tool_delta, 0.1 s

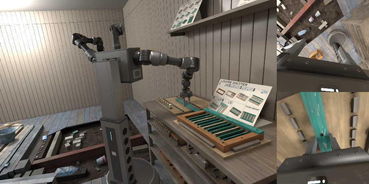R 422 526 1468, 0 100 0, -98 0 -21, 39. L -434 93 1869, 0 100 0, 84 0 -54, 110. Base. Camera 560, -3 24 97, 99 11 0

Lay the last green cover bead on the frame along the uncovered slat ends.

R503501457500500500461 L500500500 B500500500
